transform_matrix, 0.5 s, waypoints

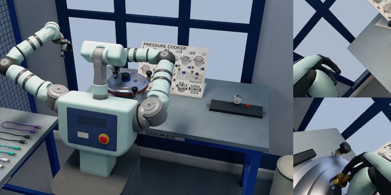R 502 104 1033, 0 -1 -100, 98 21 0, 16, tips 13 20 90, 15 59 92, 5 37 59. L 475 380 1141, -1 0 -100, -100 0 1, 37, tips 13 -5 95, 13 -73 96, 6 -36 62. Base. Camera -1067 -563 1924, 82 25 -52, 29 -96 -1
right matrix: -0.211 0.978 -0.002 0.502 0.978 0.211 -0.007 0.104 -0.006 -0.004 -1.000 1.033; gripper: 0.016; thumb: 0.013 0.020 0.090; index: 0.015 0.059 0.092; middle: 0.005 0.037 0.059
left matrix: 0.003 -1.000 -0.009 0.475 -1.000 -0.003 -0.001 0.380 0.001 0.009 -1.000 1.141; gripper: 0.037; thumb: 0.013 -0.005 0.095; index: 0.013 -0.073 0.096; middle: 0.006 -0.036 0.062
base: 0.000 0.000 0.000

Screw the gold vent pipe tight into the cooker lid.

right matrix: -0.845 0.535 0.002 0.503 0.535 0.845 0.005 0.105 0.001 0.005 -1.000 1.033; gripper: 0.010; thumb: 0.014 0.024 0.090; index: 0.015 0.055 0.091; middle: 0.005 0.037 0.062
left matrix: 0.004 -1.000 -0.010 0.474 -1.000 -0.004 -0.001 0.380 0.001 0.010 -1.000 1.141; thumb: 0.013 -0.004 0.096; middle: 0.006 -0.037 0.062
